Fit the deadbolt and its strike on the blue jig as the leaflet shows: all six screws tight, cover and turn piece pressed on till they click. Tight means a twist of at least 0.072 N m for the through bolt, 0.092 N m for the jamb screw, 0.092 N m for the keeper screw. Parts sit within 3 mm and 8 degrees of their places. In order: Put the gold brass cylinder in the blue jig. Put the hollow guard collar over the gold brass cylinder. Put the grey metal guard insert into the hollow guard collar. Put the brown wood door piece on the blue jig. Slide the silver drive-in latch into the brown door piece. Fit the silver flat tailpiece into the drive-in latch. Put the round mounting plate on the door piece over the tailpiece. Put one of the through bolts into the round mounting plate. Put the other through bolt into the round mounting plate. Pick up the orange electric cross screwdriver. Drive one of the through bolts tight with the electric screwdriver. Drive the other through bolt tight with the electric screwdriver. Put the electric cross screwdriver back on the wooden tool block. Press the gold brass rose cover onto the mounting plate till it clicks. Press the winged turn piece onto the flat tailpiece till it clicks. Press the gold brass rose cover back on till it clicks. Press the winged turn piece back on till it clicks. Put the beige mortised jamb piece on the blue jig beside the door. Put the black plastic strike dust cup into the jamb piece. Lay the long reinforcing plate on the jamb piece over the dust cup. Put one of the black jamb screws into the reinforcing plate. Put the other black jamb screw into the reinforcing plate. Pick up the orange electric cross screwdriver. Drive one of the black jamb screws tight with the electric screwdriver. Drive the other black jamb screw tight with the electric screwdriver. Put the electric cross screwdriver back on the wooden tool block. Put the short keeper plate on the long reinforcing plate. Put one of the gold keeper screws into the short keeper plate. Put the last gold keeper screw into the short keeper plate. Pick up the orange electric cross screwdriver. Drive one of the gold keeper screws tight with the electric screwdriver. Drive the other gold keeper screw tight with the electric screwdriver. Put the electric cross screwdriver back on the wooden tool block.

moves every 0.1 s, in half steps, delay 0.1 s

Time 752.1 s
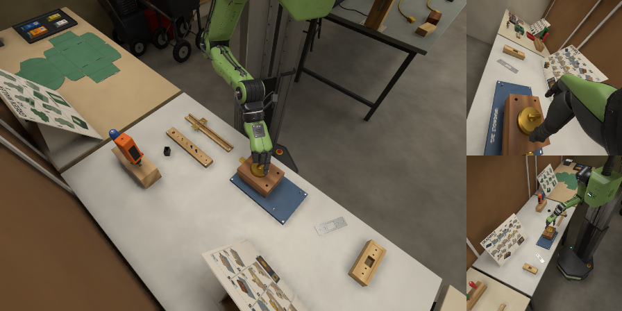C558 R524668351500599486525486404066t516492624i516603625m506544575r490540566e485627447

hold
hold
R502502499501498502500t500511501i499492501
R504502501499496504500i499489501
R504502501499492509500t500514501i500488501
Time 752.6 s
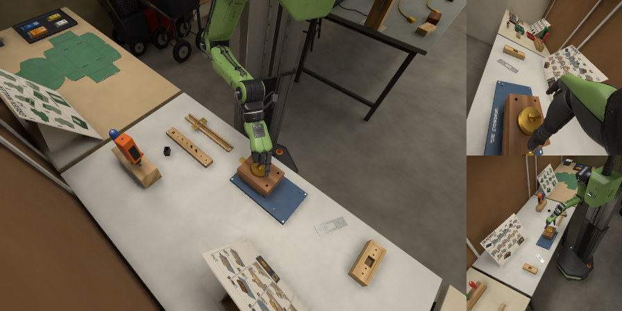C558 R524668351500599486526487404067t515491624i515603625m506544575r490540566e485627447

R504502501499488511500t500512500i500487500
R504502499500488513500t500512500i500487500
R504502499499488511500t500512500i500488500
R502502499497486511500t500512500i500487500
